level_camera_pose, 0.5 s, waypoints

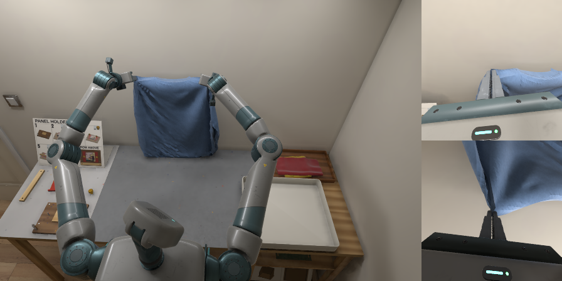R 5 757 1194, -13 47 87, -95 -30 2, 4. L -382 758 1209, 20 48 85, 95 -31 -5, 4. Base. Camera 1349, 1 70 71, 100 -2 0
R501689548487547587405470502004 L404690552520548585595469495004 B500500500

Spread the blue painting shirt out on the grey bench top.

R501701536486556582405469505004 L404702540521556580595469497003
